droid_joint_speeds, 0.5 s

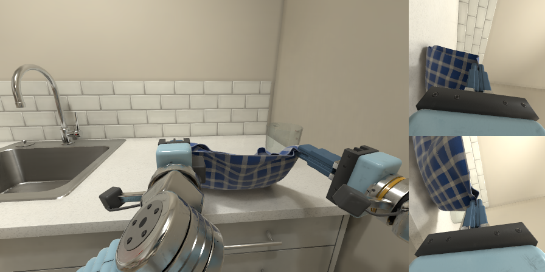R joints -34 47 60 75 35 13 18, 215 404 1067, -26 96 11, 3 -11 99, 3. L joints 6 -73 18 122 -95 88 -40, -48 444 1071, -4 100 5, 0 -5 100, 3. Torso joints 252. Camera -21 94 1201, 9 95 -29, 100 -9 0

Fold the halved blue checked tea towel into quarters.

[-0.02, 0.15, 0.47, -0.07, -0.12, -0.61, -0.21, 1.00, -0.04, 0.34, -0.10, -0.53, -0.21, -0.22, -0.20, 1.00, -0.002]
